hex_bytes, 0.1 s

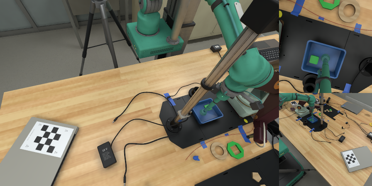R 341 586 259, 0 100 0, -72 0 -70, 40. Camera 594, 4 85 53, 100 -5 0

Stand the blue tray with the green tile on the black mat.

8027FF7B3800800800000
